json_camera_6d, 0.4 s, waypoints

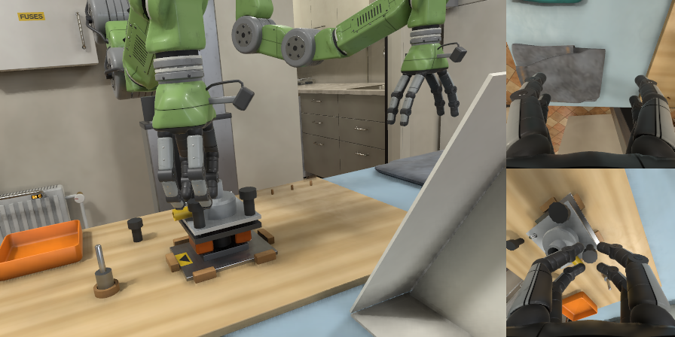R -78 35 509, 9 96 25, -11 26 -96, 18, tips 19 -17 146, 18 17 147, -18 17 147, -18 -17 147. L 376 -119 832, 9 96 25, -91 18 -38, 126, tips 18 74 147, 18 -74 147, -18 -74 147, -18 74 147. Base. Camera 280, -9 -96 -25
{"right": {"position": [-0.078, 0.035, 0.509], "rotation": [0.991, -0.056, -0.124, -0.105, 0.261, -0.960], "gripper": 0.018, "thumb": [0.019, -0.017, 0.146], "index": [0.018, 0.017, 0.147], "middle": [-0.018, 0.017, 0.147], "ring": [-0.018, -0.017, 0.147]}, "left": {"position": [0.376, -0.119, 0.832], "rotation": [0.408, 0.194, -0.892, -0.908, 0.182, -0.376], "gripper": 0.126, "thumb": [0.018, 0.074, 0.147], "index": [0.018, -0.074, 0.147], "middle": [-0.018, -0.074, 0.147], "ring": [-0.018, 0.074, 0.147]}, "base": [0.000, 0.000, 0.000]}

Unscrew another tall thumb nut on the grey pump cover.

{"right": {"position": [-0.077, 0.046, 0.513], "rotation": [0.991, -0.059, -0.121, -0.102, 0.257, -0.961], "gripper": 0.018, "thumb": [0.019, -0.017, 0.146], "index": [0.018, 0.017, 0.147], "middle": [-0.018, 0.017, 0.146], "ring": [-0.018, -0.017, 0.146]}, "left": {"position": [0.376, -0.119, 0.833], "rotation": [0.408, 0.195, -0.892, -0.908, 0.182, -0.376], "gripper": 0.126, "thumb": [0.018, 0.074, 0.147], "index": [0.018, -0.074, 0.147], "middle": [-0.018, -0.074, 0.147], "ring": [-0.018, 0.074, 0.147]}, "base": [0.000, 0.000, 0.000]}
